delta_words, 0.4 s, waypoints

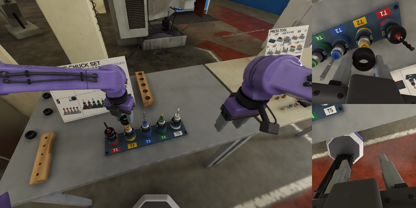R 247 369 228, 0 100 1, 98 0 19, 59. L -130 434 299, 0 100 0, -97 0 26, 42. Base. Head 0 49. Camera 1472, 0 75 66, 100 0 0

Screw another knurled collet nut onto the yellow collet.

R right 0 tipaway 0 L right 1 down 12 tipaway 0 close 10 B500500500
